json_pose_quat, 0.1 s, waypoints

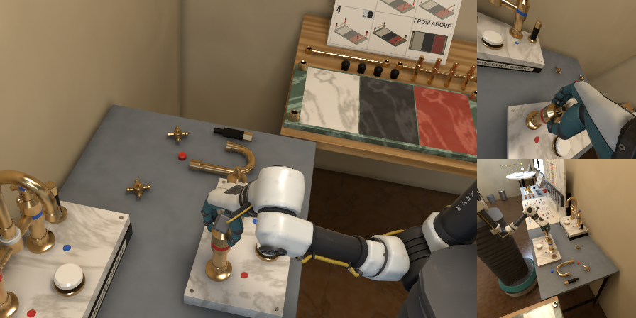R 407 -331 157, 0 1 -100, 56 -83 0, 33, tips 14 21 124, 24 70 125, 6 69 125, -10 42 56, -22 42 51. Base. Camera 513 281 938, -14 -71 -69, -99 11 8
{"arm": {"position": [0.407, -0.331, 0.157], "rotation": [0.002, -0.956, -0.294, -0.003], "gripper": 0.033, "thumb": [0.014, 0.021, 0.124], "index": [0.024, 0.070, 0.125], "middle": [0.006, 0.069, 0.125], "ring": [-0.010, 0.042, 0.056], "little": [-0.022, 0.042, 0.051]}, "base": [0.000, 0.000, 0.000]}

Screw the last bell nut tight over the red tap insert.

{"arm": {"position": [0.408, -0.331, 0.157], "rotation": [0.000, -0.999, -0.055, -0.001], "gripper": 0.019, "thumb": [0.017, 0.039, 0.121], "index": [0.023, 0.063, 0.124], "middle": [0.006, 0.060, 0.122], "ring": [-0.011, 0.043, 0.056], "little": [-0.021, 0.040, 0.053]}, "base": [0.000, -0.001, 0.000]}
